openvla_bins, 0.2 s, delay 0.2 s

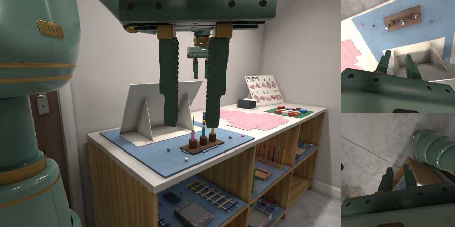R 19 -1 180, -1 97 22, -99 -3 10, 26. L 130 -161 845, 2 95 30, -99 7 -15, 35. Base. Camera 1142, 0 -97 -23

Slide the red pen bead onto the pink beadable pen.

128 128 128 128 128 128 59 127 119 141 140 152 132 68 128 128 128
